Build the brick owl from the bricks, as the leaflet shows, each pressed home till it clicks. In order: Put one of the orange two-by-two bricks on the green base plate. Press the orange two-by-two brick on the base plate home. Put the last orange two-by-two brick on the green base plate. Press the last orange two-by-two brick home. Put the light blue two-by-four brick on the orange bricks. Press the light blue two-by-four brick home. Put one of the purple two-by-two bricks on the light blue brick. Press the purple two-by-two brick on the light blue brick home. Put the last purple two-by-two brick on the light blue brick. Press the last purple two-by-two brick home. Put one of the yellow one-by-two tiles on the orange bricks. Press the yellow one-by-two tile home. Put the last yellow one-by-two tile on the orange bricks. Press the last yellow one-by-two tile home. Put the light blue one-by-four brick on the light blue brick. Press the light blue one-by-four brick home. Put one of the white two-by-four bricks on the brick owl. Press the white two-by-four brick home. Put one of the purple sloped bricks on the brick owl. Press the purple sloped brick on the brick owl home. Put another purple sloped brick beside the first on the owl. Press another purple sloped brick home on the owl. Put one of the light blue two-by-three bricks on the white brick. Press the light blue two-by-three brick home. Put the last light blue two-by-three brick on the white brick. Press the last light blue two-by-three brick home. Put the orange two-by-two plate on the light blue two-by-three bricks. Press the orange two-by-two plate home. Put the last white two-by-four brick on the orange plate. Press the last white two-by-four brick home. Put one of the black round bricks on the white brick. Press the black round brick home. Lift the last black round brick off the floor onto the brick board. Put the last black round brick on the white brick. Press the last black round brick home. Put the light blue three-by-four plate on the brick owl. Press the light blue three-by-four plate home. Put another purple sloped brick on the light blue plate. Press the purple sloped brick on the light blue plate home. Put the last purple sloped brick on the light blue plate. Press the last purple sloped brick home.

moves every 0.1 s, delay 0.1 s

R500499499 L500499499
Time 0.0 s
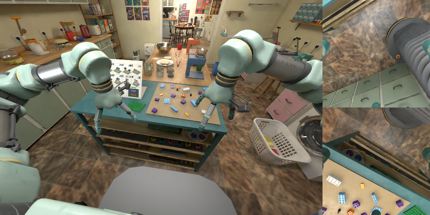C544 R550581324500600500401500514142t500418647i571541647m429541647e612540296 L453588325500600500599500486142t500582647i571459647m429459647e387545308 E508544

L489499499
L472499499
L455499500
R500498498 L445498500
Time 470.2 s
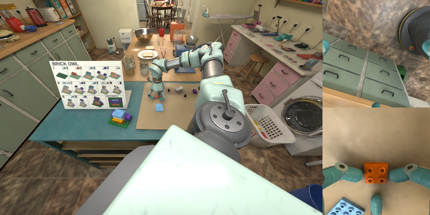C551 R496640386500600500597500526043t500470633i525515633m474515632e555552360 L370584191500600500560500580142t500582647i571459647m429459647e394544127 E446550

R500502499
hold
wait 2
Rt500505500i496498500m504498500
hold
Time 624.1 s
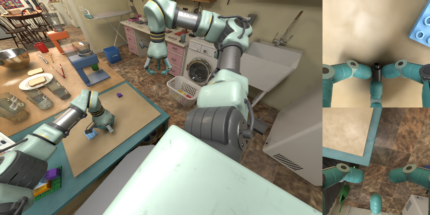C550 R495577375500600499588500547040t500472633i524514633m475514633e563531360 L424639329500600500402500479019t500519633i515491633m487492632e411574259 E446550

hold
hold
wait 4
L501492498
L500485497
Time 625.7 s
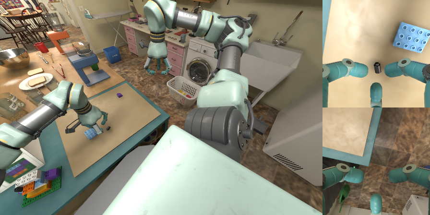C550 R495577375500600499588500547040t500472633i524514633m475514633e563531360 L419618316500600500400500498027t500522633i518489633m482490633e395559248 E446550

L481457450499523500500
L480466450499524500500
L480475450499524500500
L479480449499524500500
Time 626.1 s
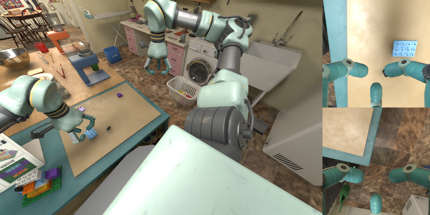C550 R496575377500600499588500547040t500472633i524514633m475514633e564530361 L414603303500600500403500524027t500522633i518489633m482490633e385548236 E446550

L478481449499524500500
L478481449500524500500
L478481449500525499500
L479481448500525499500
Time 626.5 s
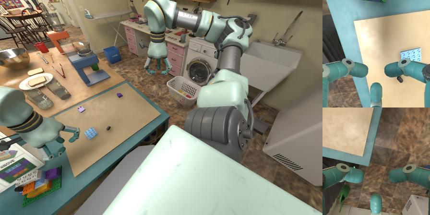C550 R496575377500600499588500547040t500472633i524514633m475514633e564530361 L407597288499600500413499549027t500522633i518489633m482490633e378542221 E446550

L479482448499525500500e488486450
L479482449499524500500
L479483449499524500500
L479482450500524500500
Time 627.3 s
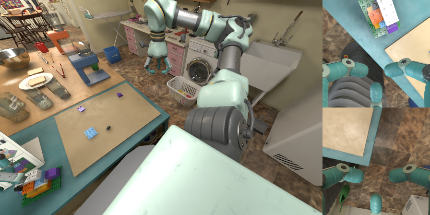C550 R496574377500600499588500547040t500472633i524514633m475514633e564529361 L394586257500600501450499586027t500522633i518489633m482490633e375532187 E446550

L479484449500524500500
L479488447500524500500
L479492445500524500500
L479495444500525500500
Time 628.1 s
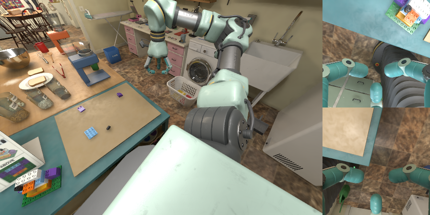C550 R496574377500600499588500547040t500472633i524514633m475514633e564529362 L380581224500600500501500600027t500522633i518489633m482490633e384531152 E446550

L480498444500524500500
L482498447500522500500
L484499454500520500500
L487499462500517500500
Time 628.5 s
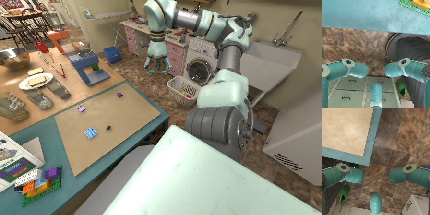C550 R496574377500600499588500547040t500472633i524514633m475514633e564529362 L374580207500600500525499597027t500522633i518489633m482490633e392534138 E446550

L490499470499513500500
L492498477499510500500
hold
L498499492
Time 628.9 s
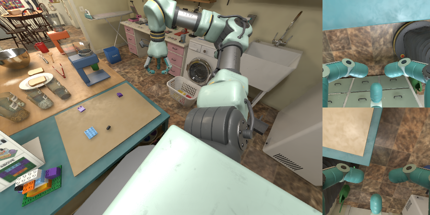C550 R496574377500600499588500547040t500472633i524514633m475514633e563529362 L370580198501600500539500592027t500522633i518489633m482490633e395536133 E446550

R501499499
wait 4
L501499500
L501499501
hold
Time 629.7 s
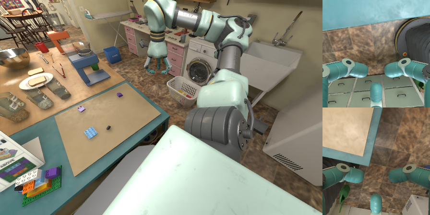C550 R496574377500600499588500547040t500472633i524514633m475514633e563529362 L370580196501600500540500591027t500522633i518489633m482490633e396537133 E446550

hold
hold
hold
B500500506
B500501516
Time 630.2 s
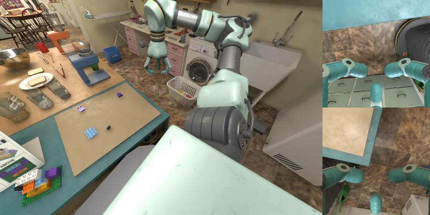C550 R496574377500600499588500547040t500472633i524514633m475514633e563529362 L370580197501600500540500591027t500522633i518489633m482490633e396536133 E446550

B500501529
L500499498 B500501540
B500502550
B500502559
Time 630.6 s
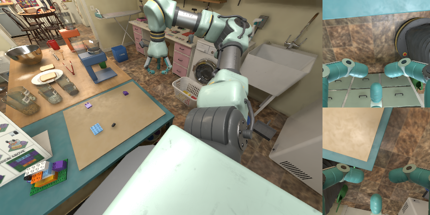C550 R491574377500600499587500550040t500472633i524514633m475514633e556529365 L371580192501600500537500593027t500522633i518489633m482490633e401536127 E446550

B500502567
B500503574
B500503578
B500503581
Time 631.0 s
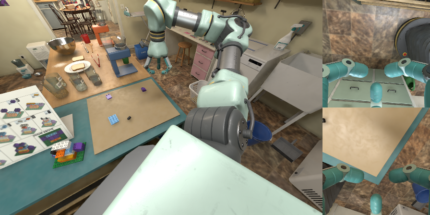C549 R489578375500600499586500552040t500472633i524514633m475514633e553533364 L373584187500600500535500594027t500522633i518489633m482490633e405541122 E446550

B500503581
B500503580
B500503576
B500502572
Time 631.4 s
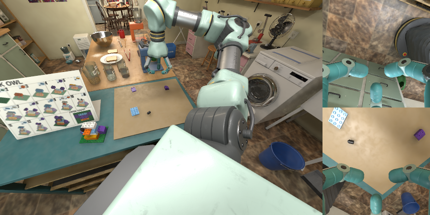C550 R490580375500600499586500552040t500472633i524514633m475514633e554535365 L374587187501600500535500594027t500522633i518489633m482490633e407543123 E446550

B500502565
B500502556
B500502546
B500501536
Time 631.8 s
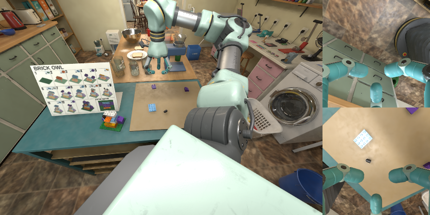C550 R490579374500600499587500549040t500472633i524514633m475514633e556535361 L370586189501600500538500593027t500522633i518489633m482490633e399542125 E446550

B500501525
B500501512
hold
hold
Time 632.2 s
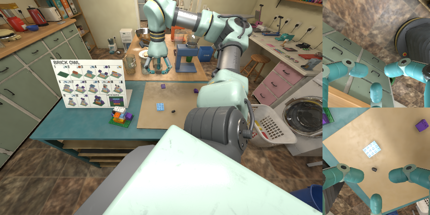C551 R498577370500600500589500546040t500472633i524514633m475514633e565532355 L370583191501600500542500591027t500522633i518489633m482490633e395539127 E446550

Rt500498502i496498502m504498502
Rt500477508i494496503m506497503
Rt500480508m506497502
Rt500474505i494496502m506496502
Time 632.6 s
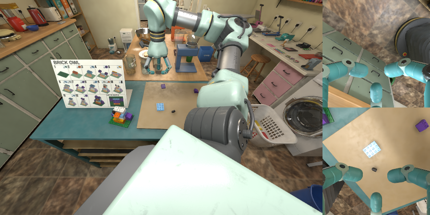C551 R498577370500600499589500546043t500459639i520512635m479512635e565532354 L370583191500600500542500591027t500522633i518489633m482490633e394539128 E446550

Rt500473501i496498503m504497503
Rt500472499i498499503m502499503
Rt500473495i501501503m500500503
Rt500477495i503502504m498502504
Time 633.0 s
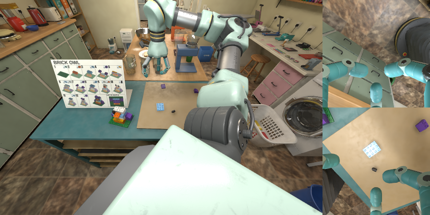C551 R498577370500600499589500546059t500425641i517509639m483510638e565532354 L370583191501600500542500591027t500522633i518489633m482490633e395539128 E446550

Rt500482495i503502504m497502504
Rt500487496i504502504m497502504
Rt500490496i504502504m496502504
Rt500491495i504502503m496502503
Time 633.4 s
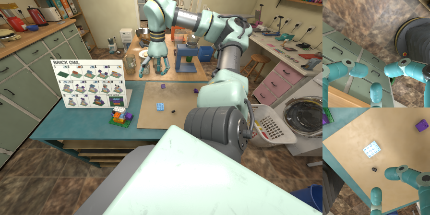C551 R498577370500600499589500546081t500402635i521512644m479512644e565532354 L370583191501600500542500591027t500522633i518489633m482490633e395539128 E446550

Rt500492495m497502502
Rt500492494
R502500499t500494496
R504504496
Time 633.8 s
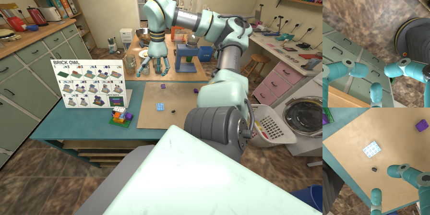C551 R498577370500600499589500546094t500391628i524514646m476514646e565532354 L370583191501600500542500591027t500522633i518489633m482490633e395539128 E446550

R508510492501500499500
R513517488501500498500
R517523485502500497500
R521530481502500497500
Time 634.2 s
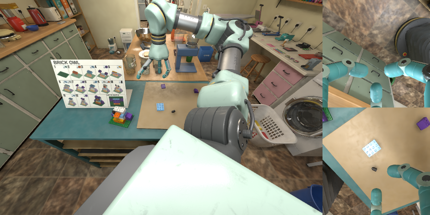C551 R501580368501600500589499546095t500389626i524514646m476514646e568536354 L370583191501600500542500591027t500522633i518489633m482490633e395539128 E446550

R524536478502500497500
R527540475502500496500
R528541473502500496500
R529541473502500496500
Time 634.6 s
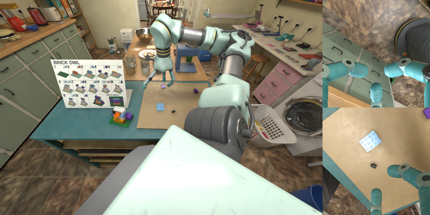C551 R508592362505600503589494546095t500389626i524514646m476514646e575545352 L370583191501600500542500591027t500522633i518489633m482490633e395539128 E446550

R528542473502500496500
R526544476
R523547479501500497500e517517489
R516549485501500498500
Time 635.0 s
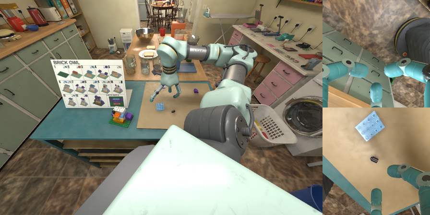C551 R516606354509599505589490545095t500389626i524514646m476514646e581554347 L370583191501600500542500591027t500522633i518489633m482490633e394539128 E446550

R510550492
R505547496
R503541498
R502533499
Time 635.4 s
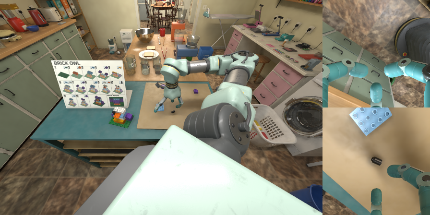C551 R519622351511599505588488545095t500389626i524514646m476514646e582555347 L369584192500600500542500591027t500522633i518489633m482490633e394539128 E446550

R501525499
R501516499
hold
hold
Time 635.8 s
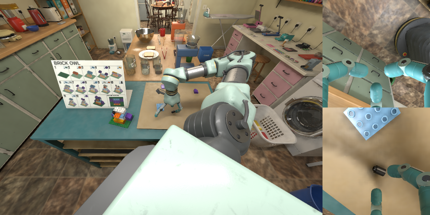C551 R519630351511599505588488545095t500389626i524514646m476514646e581555348 L369584192501600500542500591027t500522633i518489633m482490633e394539128 E446550

hold
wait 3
R500499500
hold
hold
